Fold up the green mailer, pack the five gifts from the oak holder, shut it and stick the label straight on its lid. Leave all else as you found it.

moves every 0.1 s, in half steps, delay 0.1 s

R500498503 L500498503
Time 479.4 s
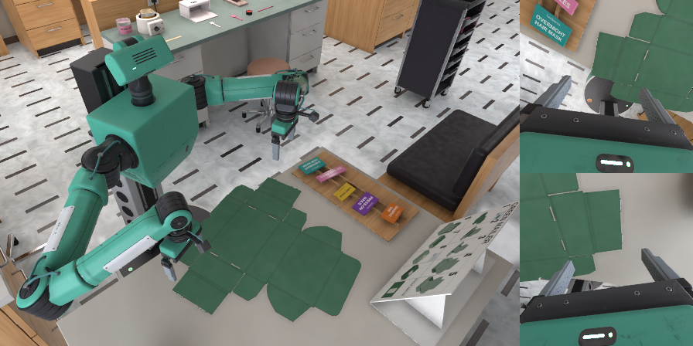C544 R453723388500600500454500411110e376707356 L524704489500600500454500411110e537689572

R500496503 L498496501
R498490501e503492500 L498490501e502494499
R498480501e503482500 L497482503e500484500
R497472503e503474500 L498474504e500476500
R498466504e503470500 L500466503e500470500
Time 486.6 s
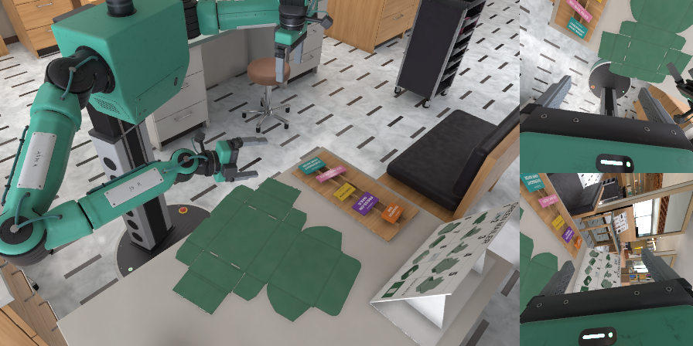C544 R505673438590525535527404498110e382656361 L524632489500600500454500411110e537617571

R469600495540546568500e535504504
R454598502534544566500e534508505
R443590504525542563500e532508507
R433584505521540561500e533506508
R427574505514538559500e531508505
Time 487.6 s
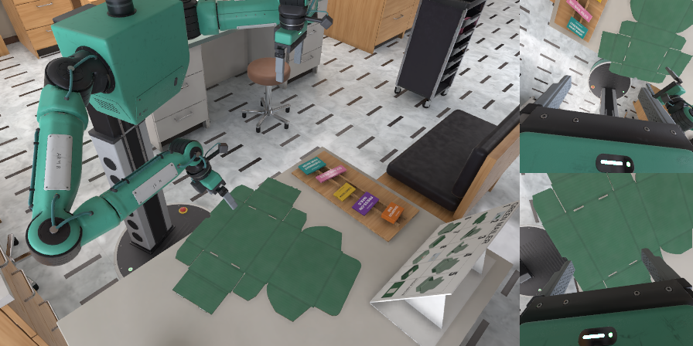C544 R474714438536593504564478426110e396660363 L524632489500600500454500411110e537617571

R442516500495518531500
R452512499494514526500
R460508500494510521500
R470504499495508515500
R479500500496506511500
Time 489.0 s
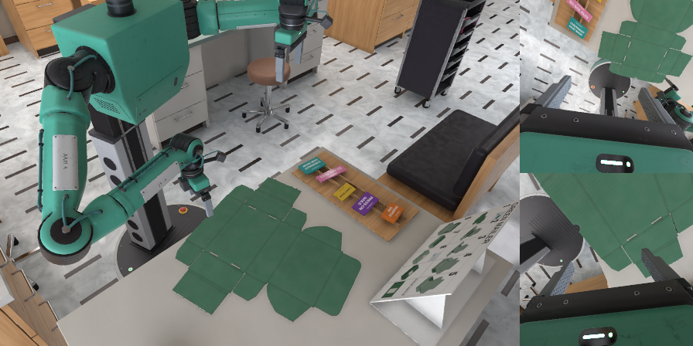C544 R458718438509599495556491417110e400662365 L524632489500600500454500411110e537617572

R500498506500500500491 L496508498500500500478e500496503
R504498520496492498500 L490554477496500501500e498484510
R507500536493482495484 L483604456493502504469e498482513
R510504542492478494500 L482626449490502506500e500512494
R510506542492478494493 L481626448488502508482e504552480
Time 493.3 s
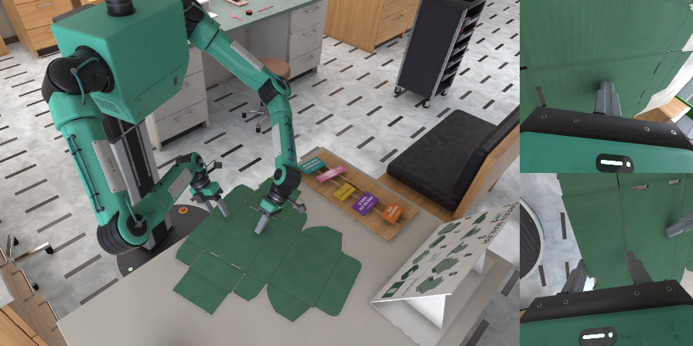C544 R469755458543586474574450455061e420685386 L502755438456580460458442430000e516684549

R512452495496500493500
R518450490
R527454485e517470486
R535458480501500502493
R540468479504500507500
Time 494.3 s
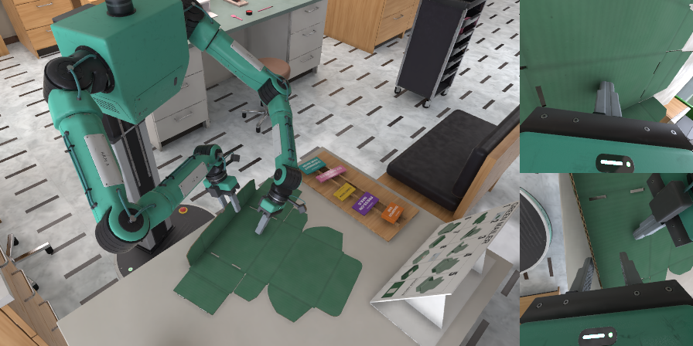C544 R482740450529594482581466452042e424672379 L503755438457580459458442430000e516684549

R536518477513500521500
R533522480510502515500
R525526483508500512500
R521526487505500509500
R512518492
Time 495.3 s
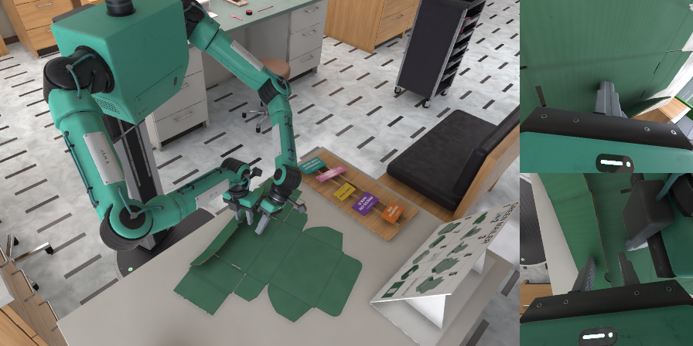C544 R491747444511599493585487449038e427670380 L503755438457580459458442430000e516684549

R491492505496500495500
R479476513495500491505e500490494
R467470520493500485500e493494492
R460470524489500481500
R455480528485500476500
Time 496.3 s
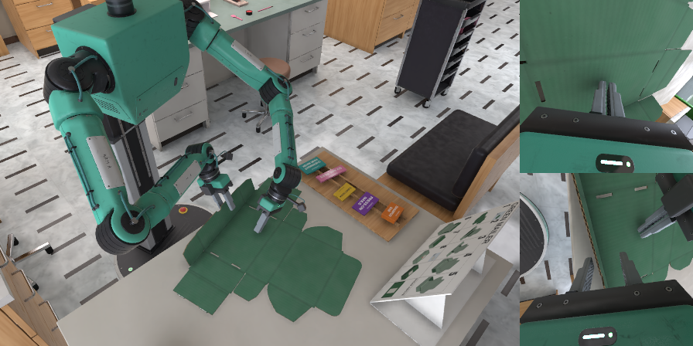C544 R475741454536591478576458451043e423675381 L502752439457581461458443429007e517683550

R462454496530560501500e458510486 L497448545523472490500
R462454483535574501500e442508479 L493448556526464488513
R461464467534582497500e424510476 L493446565527452485500
R461480452529584491500e410508475 L491448572525442483509
R458488439526592488500e397504473 L490448583524430479500
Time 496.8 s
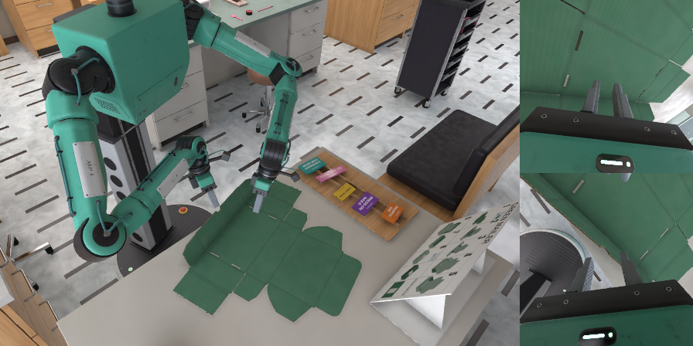C544 R465730449526595485528478406043e409679377 L501739453479593469482465408030e526671559

R457490432525598486497e394496475 L490450586522422476506
R455492430524600485507e393488477 L486462581516424478500
R455496433524596485500 L484474570510430484504
R459498438524594485500 L479488558505438490500
R463502439525598483500 L475498551499444496500
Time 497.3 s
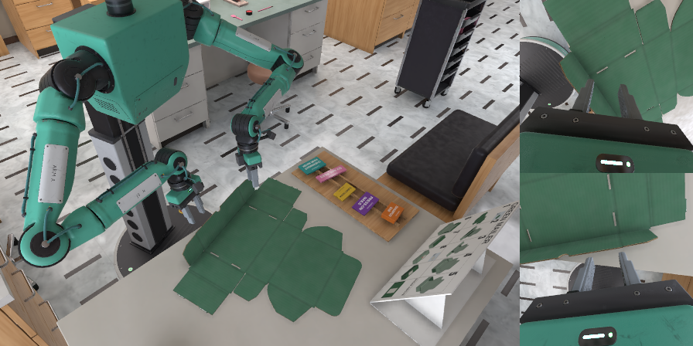C544 R454728431525596485441503419040e381677370 L498728473514597481540477412040e528667568

R467504444527602482500 L472504548495448497500e474546528
R468506448527604482500e428470496 L472506548492450497500e458566537
R472506455525602483500e441476499 L475506545492454499500e444578543
R479508463524596485500e453484504 L482508540492460499500e440574541
R486508475519580486500 L486508530495472497500e454554532
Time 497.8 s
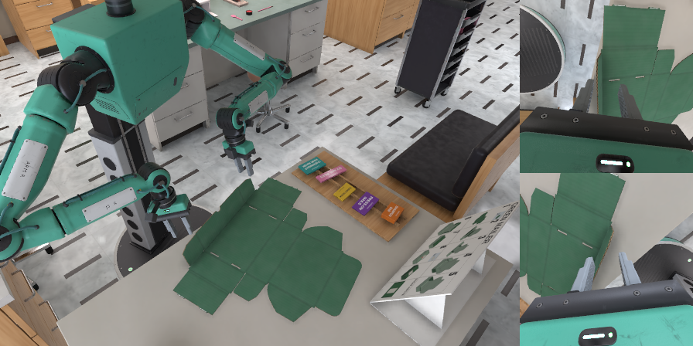C544 R445730416526595485404527504040e359670369 L491729485523596484575471441040e518682577

R494508487516562488500 L493510522496482498500e466534522
R498508494512544492500 L499510511499490498500e475524514
R500506497506528495500 L503510503e481518506
hold
R500500503
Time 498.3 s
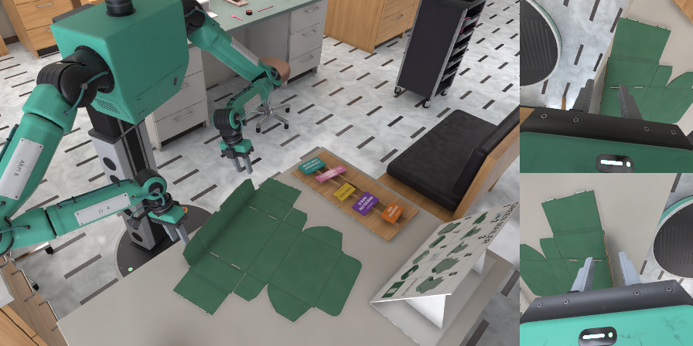C544 R444732413526595484418531549040e353670371 L490732489527595485582469451040e509692583

R498500504500500500500
hold
R500502503499500498496 L498502501499500498496
R503516500496500493500 L500518500495500494500e481518511
R506534500494500490494 L503536500494500490493e463532521
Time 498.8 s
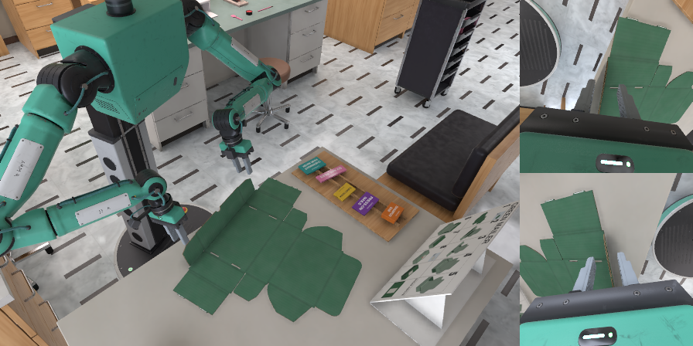C544 R445733413527595483419532549036e353671371 L490733489528595484581468451036e509693583

R509542498495500491500 L507544499495500491500e456536520
R512538495497500497496 L512540495496500495496e461532513
R509528495 L509528495499500498500e470524508
R506514498500500500474 L506516498500500500474e479516503
Le489508502
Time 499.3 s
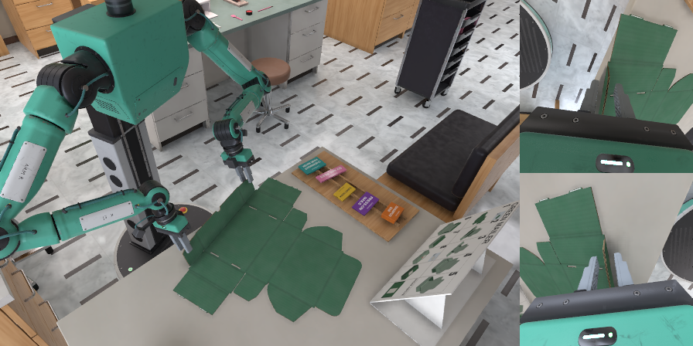C544 R447743412531593481420537548015e352675374 L493743487532593481580463452015e499701587

R498500501
hold
R501498502498496501500 L501498502503504500500
R512494495497478508500 L510494494510522502500e499502490
R526490491492454518500 L521492484520544501500e517492477
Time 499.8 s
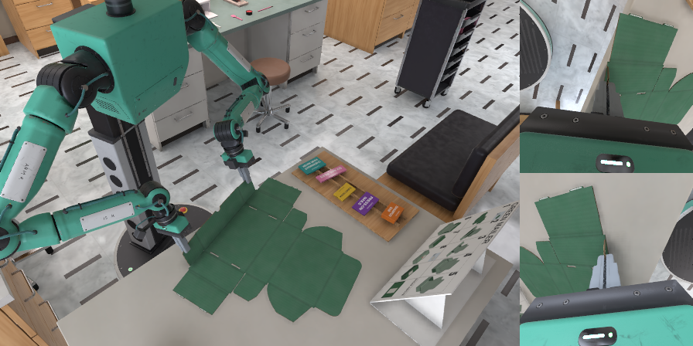C544 R448743411531593481419536545001e352675374 L493743487531593482578464449002e498702587

R545490488491428529500 L532490470529572506500e554464453
R559490489493408538500 L537490454536594511500e579444432
R565498496497398537500 L534496444534602515500e574440420
R565502507499394533500 L525502444530604516500
R557504520500394524500 L511504443523606512500
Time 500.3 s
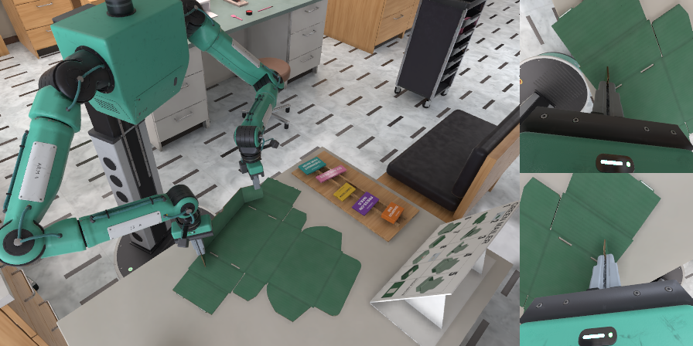C544 R461741408511599494405509471001e371673369 L502741476511599492519491402002e511692574

R549504529499394514500 L498504446515606505500
R537502540497394508500 L484502451508606501500e525460434
R526500546497396503500 L473500457503604497500e521462442
R516500549498394501500 L466500464503606497500
R508500552497396503500 L460500472503604497500
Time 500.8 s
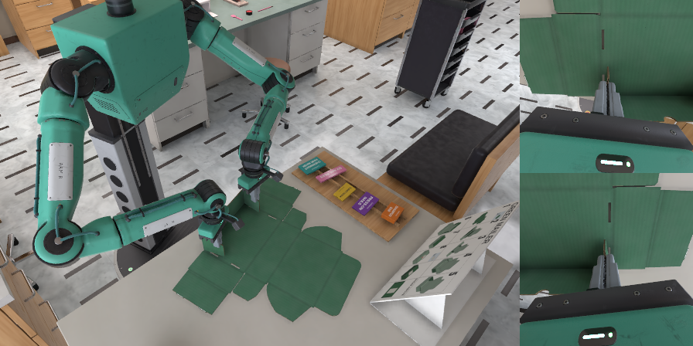C544 R472741417503600498473499404001e391674369 L499741463503600498428501431002e520680555

R496500551497396503500e540488500 L455500481502604499500
R488500547498400501500e531482497 L454500492502600499500
R482500540498410501500 L457500500502590499500
R479500531497424503500 L466500506502576499500
R484500519498452501500 L480500507502548499500
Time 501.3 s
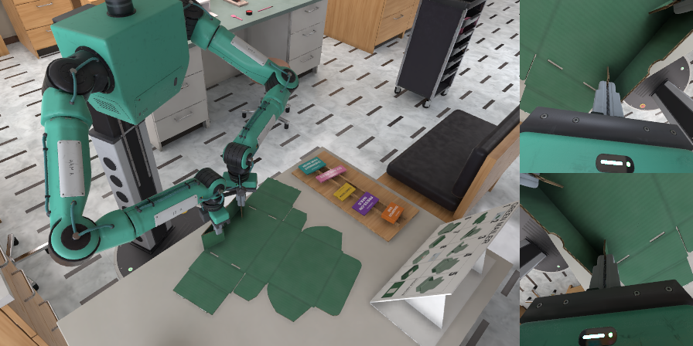C544 R470742430504600498559496420001e400671369 L487742459503600498401503515002e522673545

R491500508500480503500 L492500507
L500500506500504500500
R496500501500498500500 L500500506500504500500
hold
R496500501500496500500
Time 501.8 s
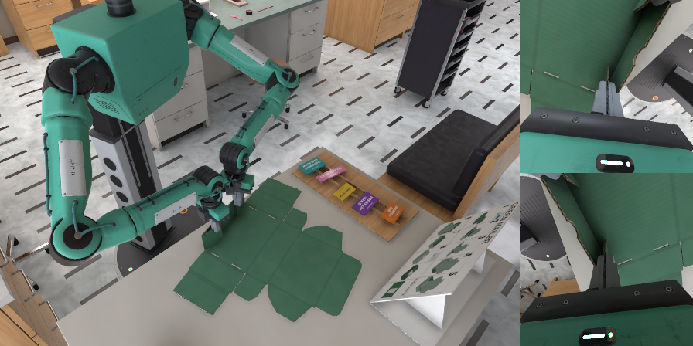C544 R469742431504600498571496429001e401671369 L485742459503600498404503529002e523672543

hold
L501500504500504500500
hold
R499500498501504502500 L503500503500496500500e503494500
R508500488501534502500 L517500501498466501500
R518498471503570500500 L537500500498430501500
R518498460502594499500 L548498506496406501500
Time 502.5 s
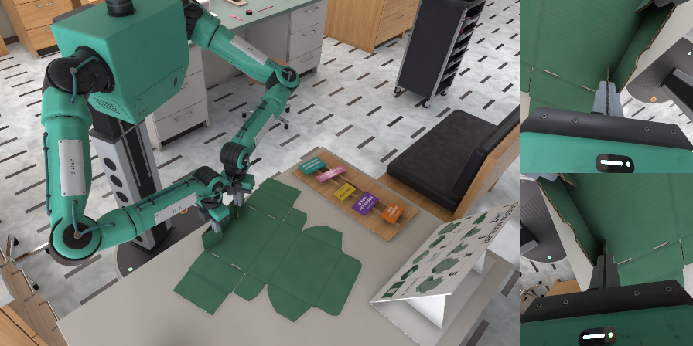C544 R470742430503600498564497423001e400671369 L486742459503600498402503520002e523672543

R515498453502604499500 L550498515496396501500
R504500449503606497500e469508498 L547498523497394500500e493526541
R493500453502600499500 L542498530497398500500e493522541
R489500459502588499500 L533500529497412500500
R487500469502570499524 L524500527497432500524
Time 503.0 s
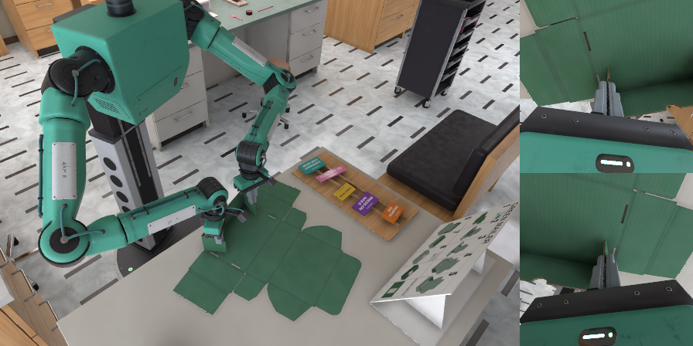C544 R472741418503600498478499403001e393674369 L498741462503600498425501434002e520679553

R490500482502540499500 L512500516499462498500
R495500494499514498500 L504500507
L500498503500498500500
R498496501500500500506 L500496503499498498506
R495482504497502497500 L495482504497498497500
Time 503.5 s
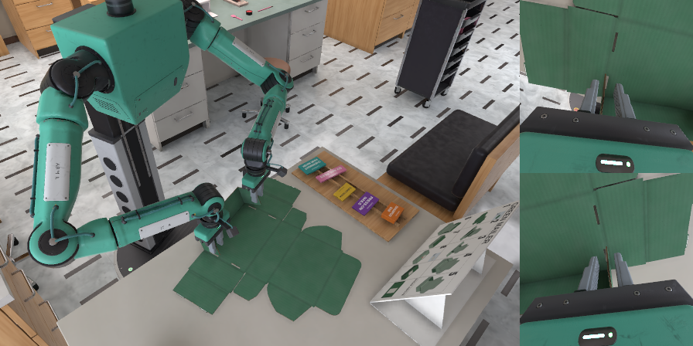C544 R471742413503600498447500415025e389674369 L502742466503600498450500413026e519682558

R494464505495504494506 L495464507498498494506
R493446504496504495500 L497446508498496494500
R496440498502504499511 L501442504499496498511
R517464477506500500500 L530466498498500504500e515478503
R540494452508496503511 L565496489498504510511e515478505
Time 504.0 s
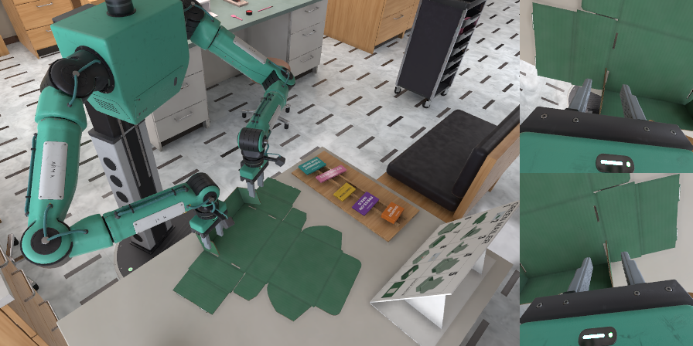C544 R469732414506600497445501417048e387671367 L501732467506600496453500412049e521680559

R562514431511494504500 L592514481498506513500e511482501
R572524422513492502508 L605522478495508512508e509486492
R571538423510496499500 L601538476495504510500
R565552431506498498504 L591554477494502505504
R551562446503500497500 L571562481
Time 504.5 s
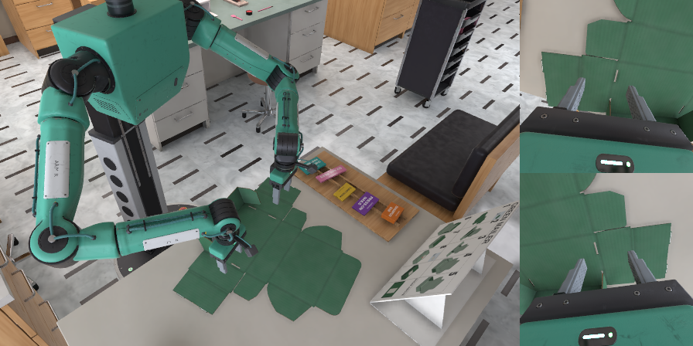C544 R486736395504600507448508415067e394670368 L525736461496600494449492414068e523676558

R535558461502500496500 L552558490497500500500
R517542480500500497500 L527542495
R503526495e511504506 L508526501
hold
R498500501 L498502504499500498500
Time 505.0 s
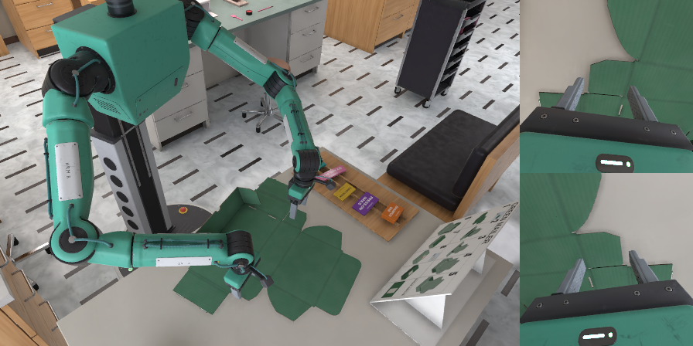C544 R494749386505599510449511415071e400674371 L537749458494599492449490415072e521678553

hold
hold
R498518504 L497516503
R497534505 L495532504500498500500
R499532508500498500500 L495530504
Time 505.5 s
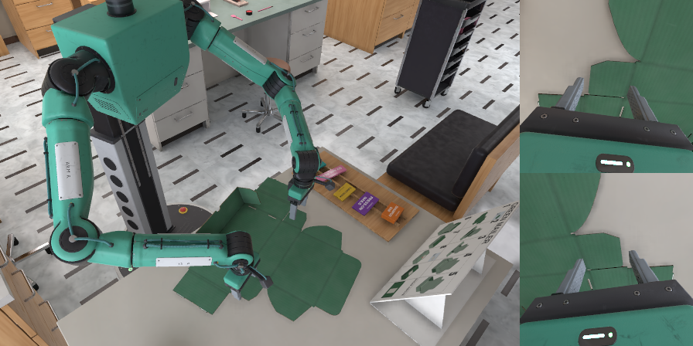C544 R494751386505599509449511415071e400675372 L537751458495599491449490415072e520679553

R504518507 L496518498
R505508512 L493508492
R507506518 L491504487
R511506522 L488504484
R511504522 L487502482
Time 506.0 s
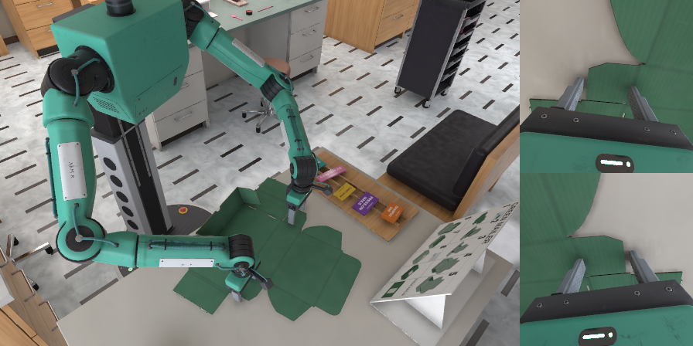C544 R494756387505600508449509414072e402677373 L536756457496600492449491414073e518681550

R509502519502500499500
R507500515502500499500 L492498491497502500500
R507494515500500500500 L491492492502502499500
R507488515497498500500 L491486492503500497500
R507478518493498504500 L489480491506500495500
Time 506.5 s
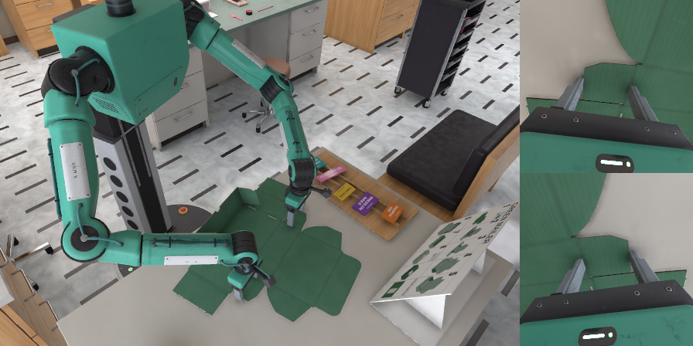C544 R495756388502600505448505414073e404677374 L536756456497600495449494414073e518681548

R507474520490500506500 L488476489510502494500e504480468
R510472521490500506500 L487472485512502492500
R511474522490498506500 L486472483512500492500
R512476524491498505500 L484476482509500495500
R510480521496500501500 L487482485
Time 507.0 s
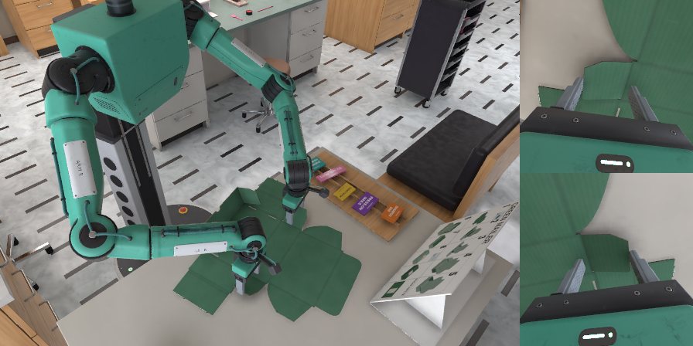C544 R496750389495600492449491414073e410675375 L535750455505600508450510414073e519676541

R501486507506500495500 L496486498491502505500
R491494489518498490500 L506494516482502510500
R484512482525498486500 L512512526478500514500
R484526482524500485500 L511526525475498514500
R491526489518502487500 L505526515481500511500
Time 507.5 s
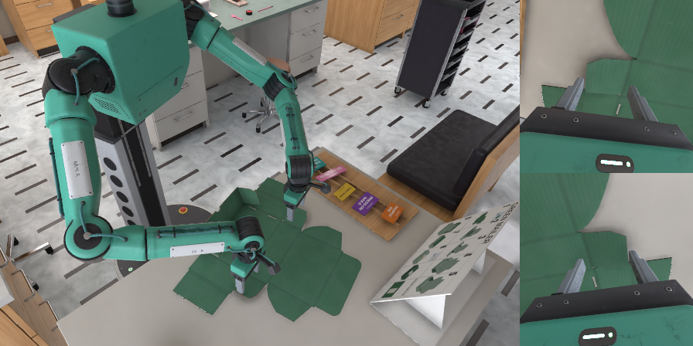C544 R495748388499600499449499414071e406675373 L536748456501600501449501414072e521677547

R497514497510500494500 L501518507488500508500
R500506500505500496500
L500502503
R498498501500500500500
hold
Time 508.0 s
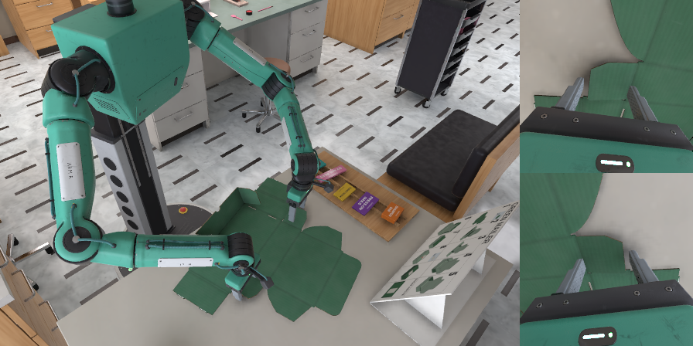C544 R495753387506599509449511415071e401676373 L537753458495599491450490414072e519680553

R498500504500500500496 L498500501500500500496
R501510504 L499510498
R504518507500500500496 L498520494500500500496
R505512509 L495514491
R505500512500500500496 L492500491499500498496
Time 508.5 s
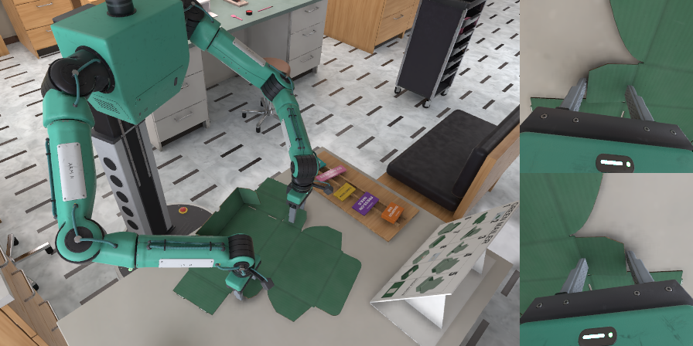C544 R495755387505599509449511415063e402677373 L536755457495599491450490414064e519681551

R504488510 L492488494
R506476513502498499495 L491476492498502501495
R507468518e508488493 L490468488497502503500
R510464521505500496493 L487462485493500504493e509488498
R511462525509500495500 L486462481491500505500
